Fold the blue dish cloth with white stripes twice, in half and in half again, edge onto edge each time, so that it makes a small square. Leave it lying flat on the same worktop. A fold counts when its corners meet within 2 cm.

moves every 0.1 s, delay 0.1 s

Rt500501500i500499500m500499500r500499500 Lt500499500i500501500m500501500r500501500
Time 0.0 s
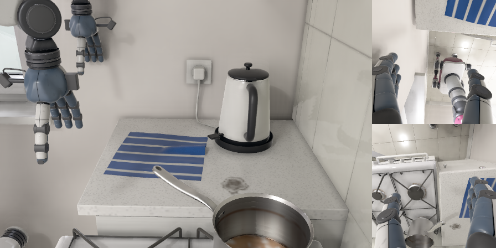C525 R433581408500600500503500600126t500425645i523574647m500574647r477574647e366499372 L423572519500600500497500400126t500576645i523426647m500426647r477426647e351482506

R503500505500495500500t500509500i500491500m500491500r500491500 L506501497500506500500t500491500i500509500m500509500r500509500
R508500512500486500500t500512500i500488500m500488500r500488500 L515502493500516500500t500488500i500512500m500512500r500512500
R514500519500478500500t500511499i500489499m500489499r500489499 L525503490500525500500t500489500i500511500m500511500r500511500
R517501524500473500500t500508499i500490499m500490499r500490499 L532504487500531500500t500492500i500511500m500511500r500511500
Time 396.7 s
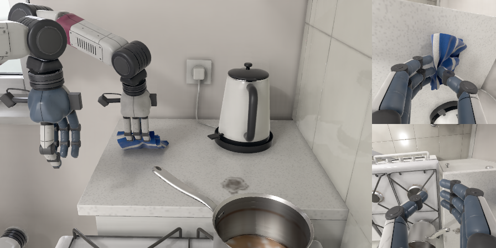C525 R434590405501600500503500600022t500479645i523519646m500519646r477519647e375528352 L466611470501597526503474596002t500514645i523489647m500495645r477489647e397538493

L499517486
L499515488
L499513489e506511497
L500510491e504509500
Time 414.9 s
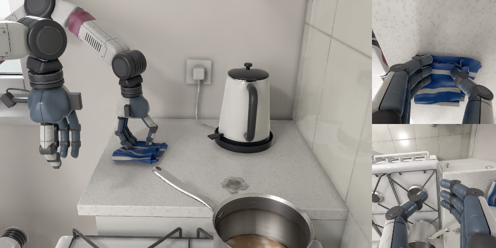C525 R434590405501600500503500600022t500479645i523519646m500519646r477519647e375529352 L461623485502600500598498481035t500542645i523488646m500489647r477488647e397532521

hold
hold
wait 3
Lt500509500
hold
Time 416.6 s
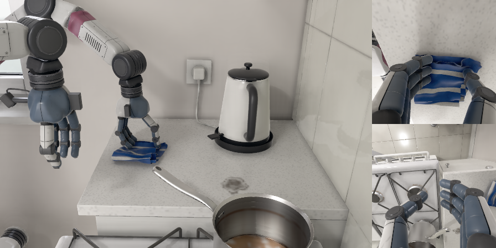C525 R434590405501600500503500600022t500479645i523519646m500519646r477519647e375529352 L461623485502600500598498481060t500566645i523488646m500489647r477488647e397532521

Le494491476
Le493492477
Le496495482
hold
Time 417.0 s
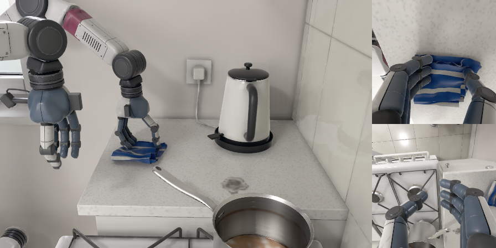C525 R434590405500600500503500600022t500479645i523519646m500519646r477519647e375529352 L461623485502600499598498481061t500566645i523488646m500488647r477487647e395529513

hold
hold
hold
hold
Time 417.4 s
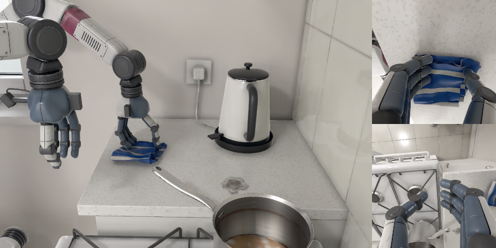C525 R434590405500600500503500600022t500479645i523519646m500519646r477519647e375528353 L461623484502600500598498481061t500566645i523488646m500487647r477487647e394528511

hold
L501497500
L500492500e498497503
L500487500e497496509
L500484500e498497512
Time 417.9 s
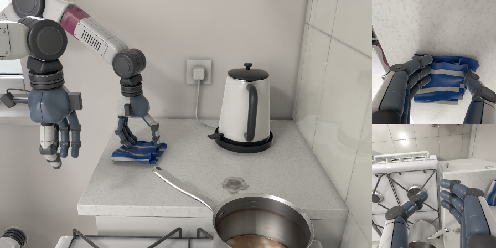C525 R434590405501600500503500600022t500479645i523519646m500519646r477519647e375528353 L461621484502600500598498481062t500566645i523488646m500487647r477487647e394528511

L500486500e499498510
L500504500e501501497
hold
hold
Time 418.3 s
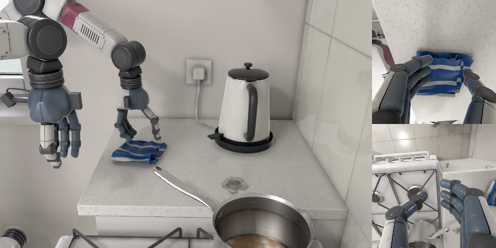C525 R434589405501600500503500600022t500479645i523519646m500519646r477519647e375528352 L461617485502600500598498481062t500566645i523488646m500486647r477487647e393527514

hold
hold
L500496500
L500493500e500499504
